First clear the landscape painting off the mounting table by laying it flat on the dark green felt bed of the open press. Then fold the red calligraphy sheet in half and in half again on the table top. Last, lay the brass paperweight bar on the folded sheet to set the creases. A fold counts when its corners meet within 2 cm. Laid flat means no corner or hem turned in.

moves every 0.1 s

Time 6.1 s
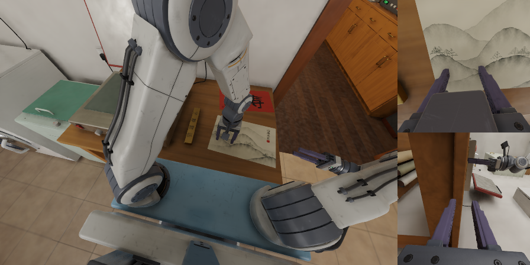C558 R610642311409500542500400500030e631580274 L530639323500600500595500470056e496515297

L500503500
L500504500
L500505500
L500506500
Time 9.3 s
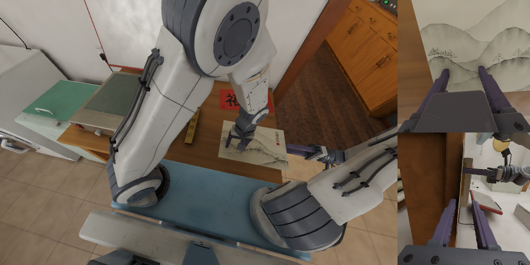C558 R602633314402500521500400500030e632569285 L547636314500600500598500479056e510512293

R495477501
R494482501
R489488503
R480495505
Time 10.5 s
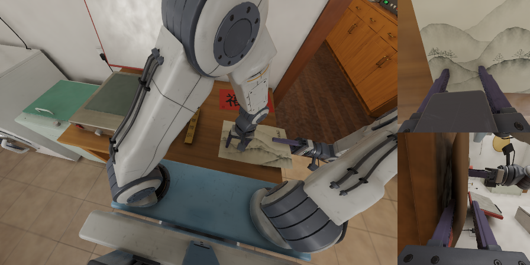C558 R586627318402500521500400500030e626558291 L547636314500600500598500479056e510512293

hold
hold
hold
hold
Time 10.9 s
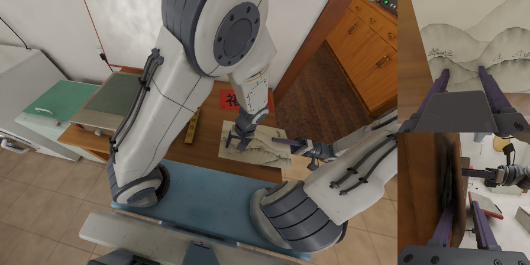C558 R585627318402500521500400500030e626558291 L547636314500600500598500479056e510512293

hold
hold
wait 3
R500500500500500500470 L498489500
L494475501
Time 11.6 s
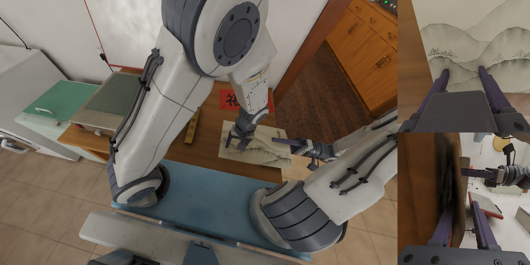C558 R580625322402500522500400500027e621556296 L541634319500600500598500479056e504510298

L485456503
L474445506
L459443509
R499498500 L445447512
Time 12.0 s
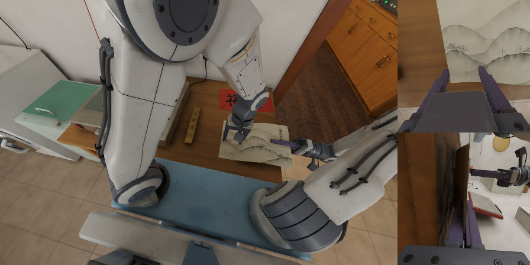C558 R579633319402500522500400500002e620564292 L533626317500600500598500478056e490510289

R497491500500500499500 L435453514
R493481501499500498500 L429458515
R488469503499500496500 L426461516
R483457504499500495500 L424463516
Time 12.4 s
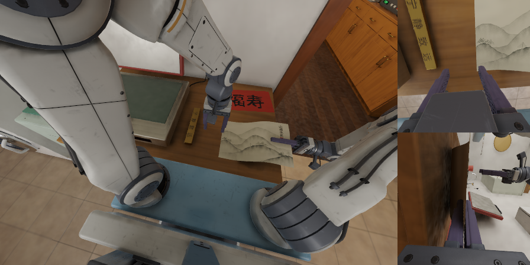C558 R577628319402502522498400501002e618558292 L512611322501600500598499478056e470503280

R478446505499500494500 L422467515
R473439506498500494500 L420472514
R466436509498500494500 L418481512
R459437513498500493500 L417488510
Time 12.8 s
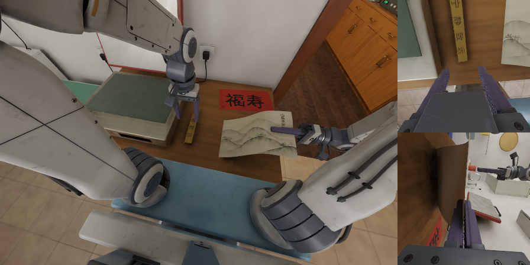C558 R570602325403510522491400502002e607529293 L487593330501600500598499479056e461494271

R451443516499500493500 L415494507
R445450519499500493500 L414497506
R439457522499500495500 L414499506
R436462525499500495500 L414500506
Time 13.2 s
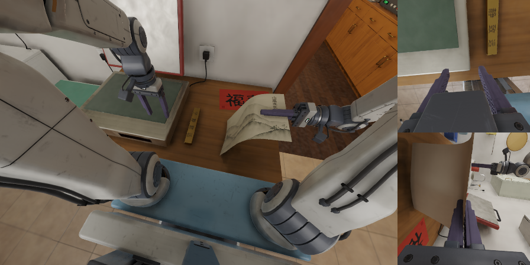C558 R553585331404518521483402504002e587511289 L460592332501600500598499479056e462495267

R434466526499500495500 L413500507
R433467526499500495500 L413500506
R433468526499500495500 L413500506
R433468527499500495500 L413501506
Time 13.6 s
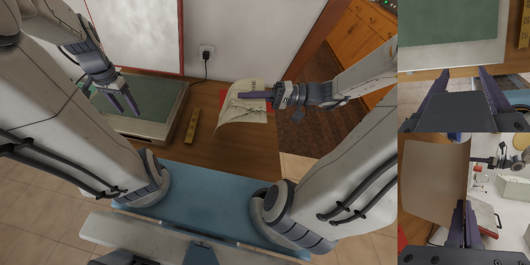C558 R531574339405524521477403505002e569502285 L432591334501600500598499479056e461494276

R432469527499500495500 L412501506
R431472528499500496500 L412501506
R430476528499501496500 L412501506
R429480528499501497500 L414501506
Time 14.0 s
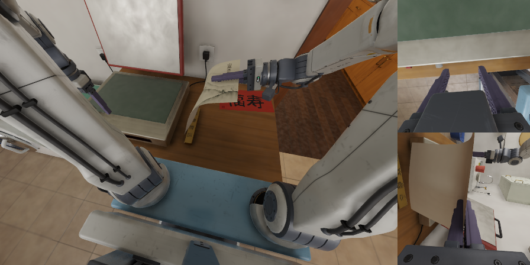C558 R509564348406529520472404506002e557499280 L404591336501600500598499479056e449497288

R427486528 L418501506
R426491528500500498500 L425501505
R425497529 L437501505500501501500
R425500529 L451501504
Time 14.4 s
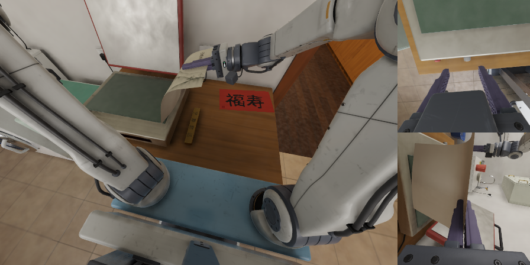C558 R485561357407532520469405507002e550500283 L380591338501600500598499479056e434503296

R425502529500501499500 L469501502
R425502529
R425503529
R425503529
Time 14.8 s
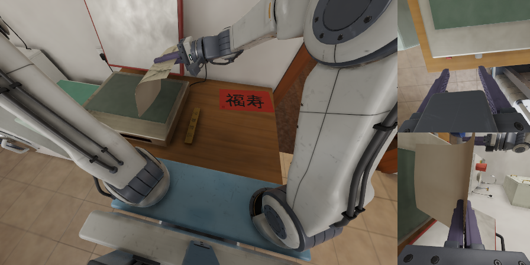C558 R460561366408533520468405507002e540505292 L372592338500600500598500478056e429505298

R425504529
R425503529500501499500
R425503529
R426503528500500499500
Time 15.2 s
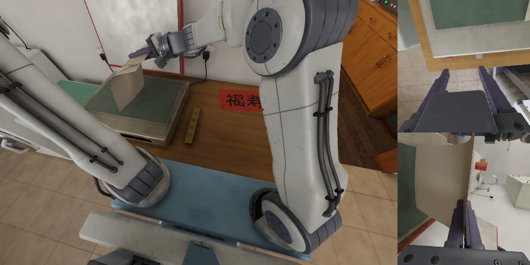C558 R436561375408533520467406507002e527515302 L372592338500600500598500478056e429505298

R431504526
R438504524
R448504521
R460504517500501499500
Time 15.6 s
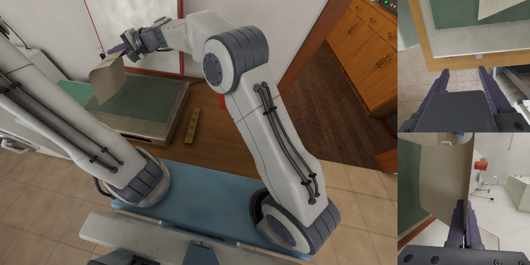C558 R414562382408534519467406507002e514530310 L372592338500600500598500478056e429505298

R481511510
R501519504
R520527498
R532532494
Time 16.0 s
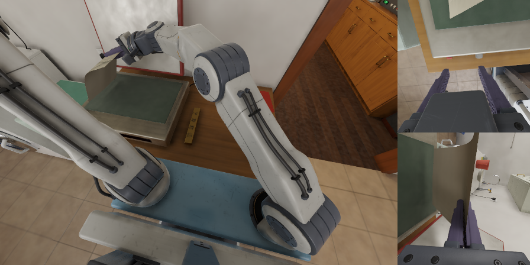C558 R411567384408534520467406508002e512535312 L372592338500600500598500478056e429505298

R539535492
R541537491500500500500
R539540491
R536543492 L501500502
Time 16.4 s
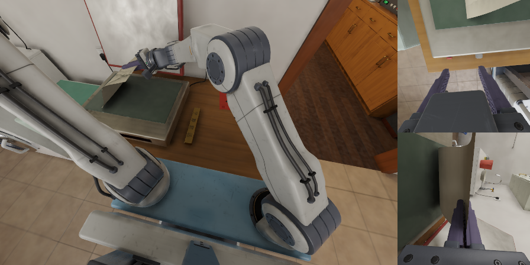C558 R424579382408534520467406508002e518529311 L372592338500600500598500478056e429505298

R532547493 L508501508
R527549494 L518502517
R521551496 L530504528
R514550499 L539505537
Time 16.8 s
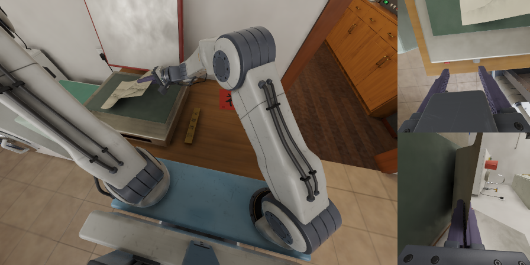C558 R433594380408534520467406508002e520530314 L376592343500600500598500478056e431505299

R506543503 L546507544
R499533505 L551508548
R496519504 L553510550
L552513548
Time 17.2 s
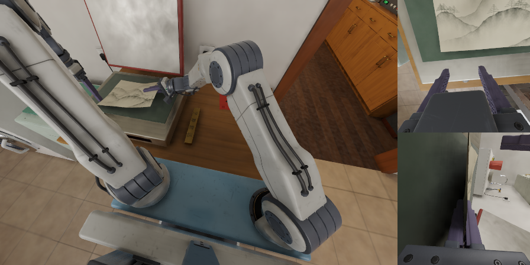C558 R434606381408534520467406508002e519537318 L392595358500600499598500478056e436505305

R499503501 L544521540
L533529530
L520533518
L510529509
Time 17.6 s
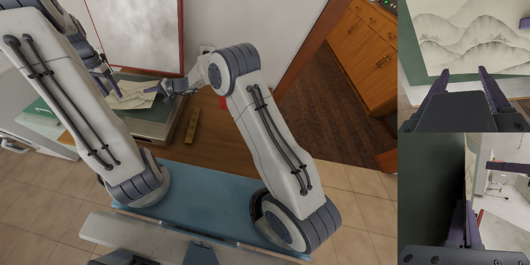C558 R434607381408534520467406508002e519538318 L404603369500600499598500478056e439508313

L504519504
L501510501
hold
hold
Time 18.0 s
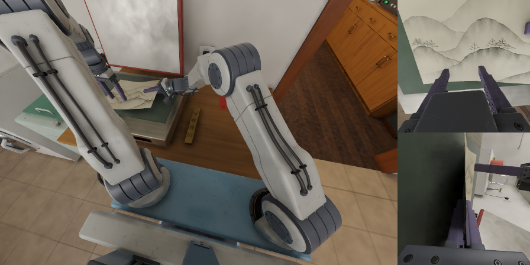C558 R434607381408534520467406508002e519538318 L405608370500600500598500478056e438509315

hold
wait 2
R500500500500500500528 L500507500
L500514500
L500519500
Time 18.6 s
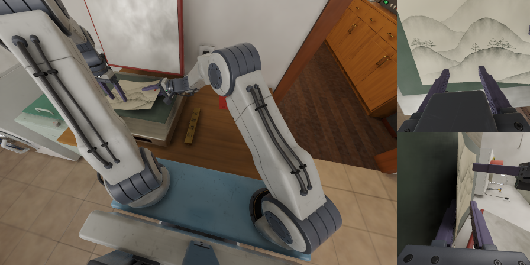C558 R434607381408534520467406508030e519538319 L405610370500600500598500478056e438510315

L500518500
L500515500
R502499499 L500512500
R513494497 L500507500
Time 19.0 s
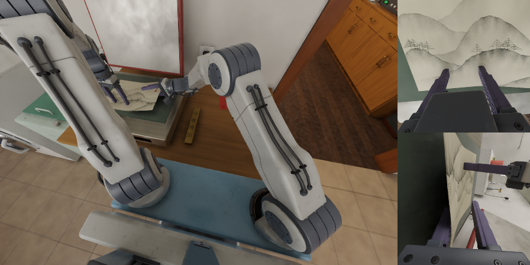C558 R434607381408534520467406508030e519538318 L405615370500600500598500478056e436512317

R527489494
R544482491
R557477487
R568476481
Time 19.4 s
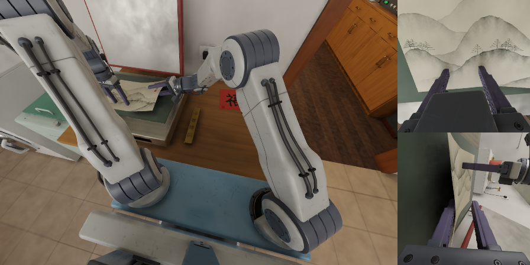C558 R451604374408534520467406508030e531532312 L410618365500600500598500478056e442514312

R573478474 L500501499
R574487465500500501500 L500491499
R572495458 L502479500
R571501453501499501500 L512466501
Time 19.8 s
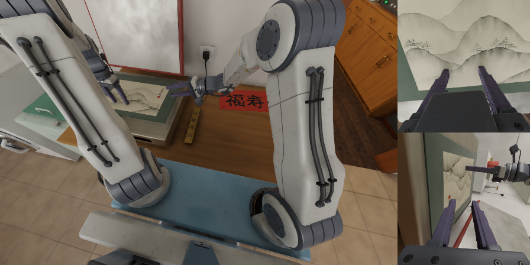C558 R470597369408534521467406508030e539518311 L405613370500600500598500478056e437511316

R570502451501499501500 L527460503
R570503450500499502500 L548468504
R570504450 L565480505
R570504450500499502500 L576491506
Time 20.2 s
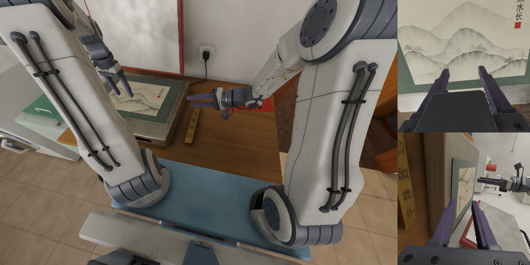C558 R493598353408532521469405507030e552513306 L418603372500600500598500478056e445506312

R570504450 L580497506
R570504450 L581500506500498499500
R571504450500499501500 L582503506500497499500
R571504450500499502500 L581506507500496499500
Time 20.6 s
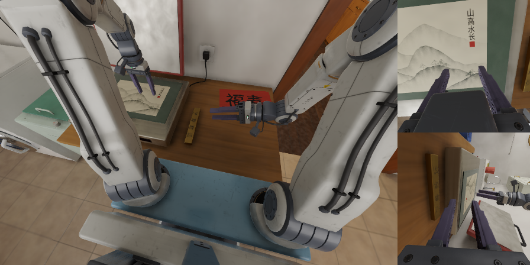C558 R516599337407531521470405507030e568511300 L444602374500600500598500479056e455503310

R570504450 L582508507500496500500
R570505449500499502500 L581510506500496500500
R570505449 L581510506500495499500
R571505449500499501500 L581510506500495499500
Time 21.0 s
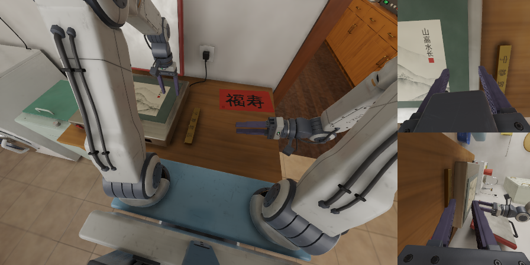C558 R539600321406528521472404506030e585512292 L470605376499600500599501484056e465504313

R571505450500499501500 L581510507500495499500
R571505450500499502500 L582511507500496499500
R571506450 L581512507500496499500
R572509451500499502500 L580515506500496499500
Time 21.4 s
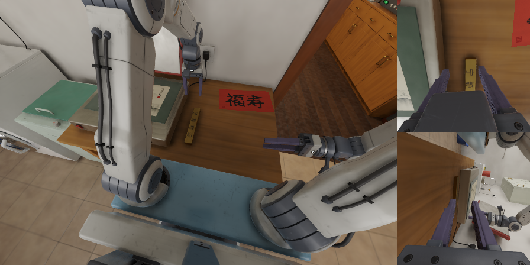C558 R562602306406526522474404506030e601516280 L497609379499600499599501489056e477509318

R572512453500499503500 L579519506500496499500
R573517456501499506500 L577526506
R572522459501499507500 L574532506
R568533463502499510500 L567535505
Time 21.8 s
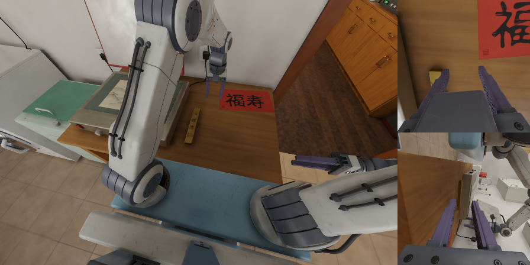C558 R585606292405521522479402504030e616526270 L522616381499600499600501493056e491518324

R560543468502499511500 L559534505
R543553477503499513500 L547528504
R526557486503500512500 L535521503
R511553494502500511500 L521513502
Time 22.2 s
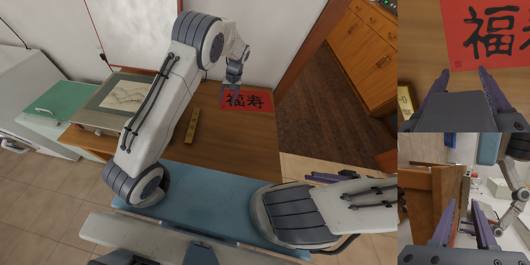C558 R601629280403508522493400501030e629559261 L539634379500600499600500493056e501537325

R504543498502500508500
R500527499501500505500
hold
hold
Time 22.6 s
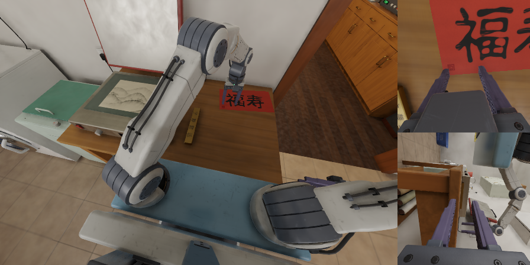C558 R602640279402500522500400500030e633573261 L541635379500600499600500493056e502539326

hold
hold
hold
L498504503500501500484
L497509505
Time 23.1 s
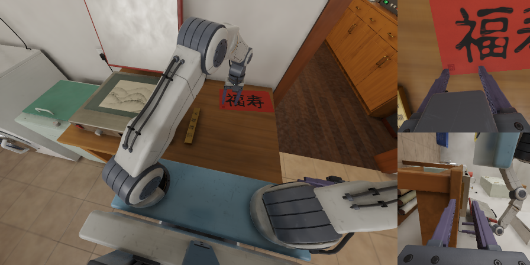C558 R602640279402500522500400500030e633574261 L541635379500600499600500492054e502539326

L497515505
L499517502
L500516501
L500513500
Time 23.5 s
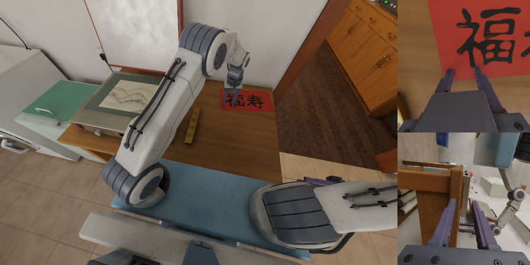C558 R602640279402500522500400500030e633574261 L540641380500600499600500492040e503542328

hold
hold
hold
L498503498500505500500
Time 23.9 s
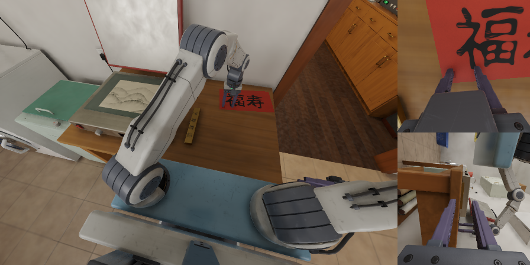C558 R605638281402500522500400500030e636571263 L544640382500600500600500491040e507540330

L496504496500510500500
L494504493500517500500
L492504490500522500500
L492504488500525500500
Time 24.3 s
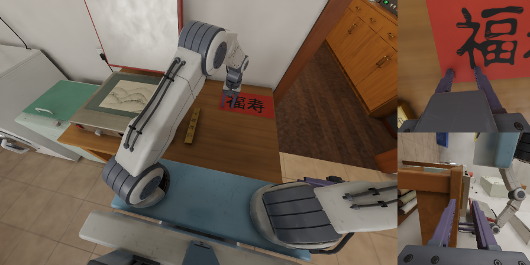C558 R605638281402500522500400500030e636571263 L543640380500600500596500473040e506539329

L493504486500527500500
L495504485499528500500
L497504484499529500500
L500504483499529500500
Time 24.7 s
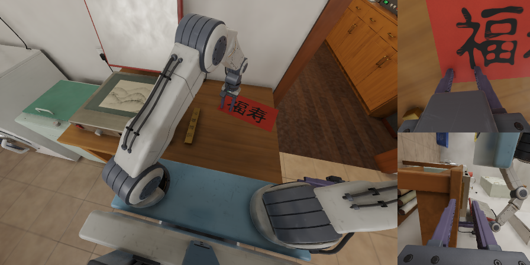C558 R605638281402500522500400500030e636571263 L542639376500600500583500445040e505535327

L503504482499528500500
L507504481499528500500
L510504481499528500500
L515504480500529500500
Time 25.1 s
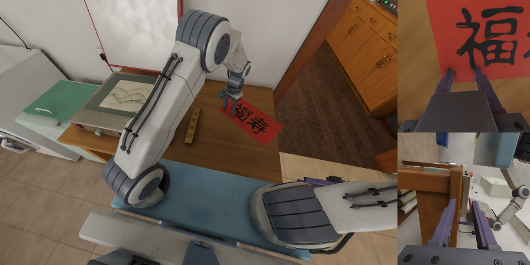C558 R608634278402500521500400500030e639568261 L546636368500600500563500422040e509530321

L517504479500529500500
L521504478500529500500
L524504477499528500500
L528504476499528500500
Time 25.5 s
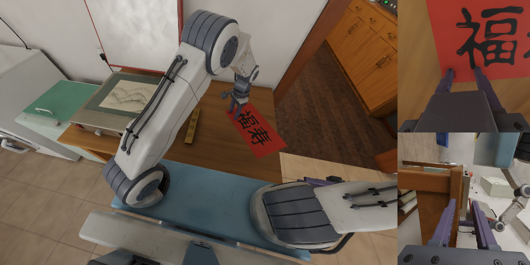C558 R608634278402500521500400500030e639568260 L553636361500600500535500406040e512529318

L531504476500528500500
L534504475500529500500
L537504474500529500500
L539504474500528500500
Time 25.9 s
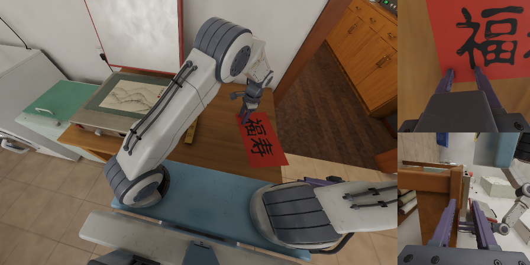C558 R608634278402500521500400500030e639568260 L564636354500600500504500400040e517531314

L538504475500526500500
L533504479500521500500
L526504484500516500500
L517504489500510500500
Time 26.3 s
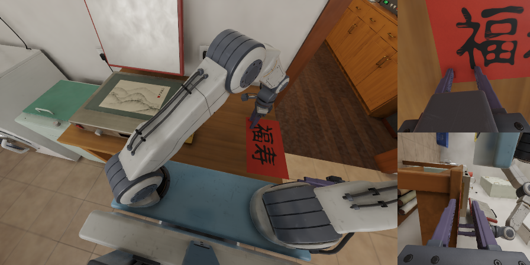C558 R608634278402500521500400500030e639568261 L574636348500600500481500402040e523534310

hold
hold
hold
hold
R488501504
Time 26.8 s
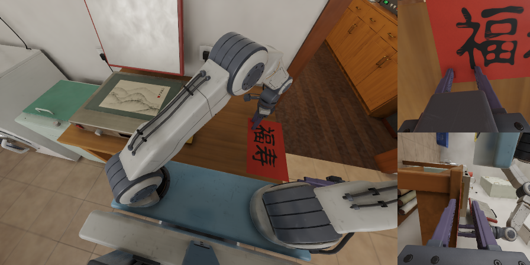C558 R608634278402500521500400500030e639568260 L576636347500600500478500402040e524535310

R475503508
R464503510
R463500509
R472492507
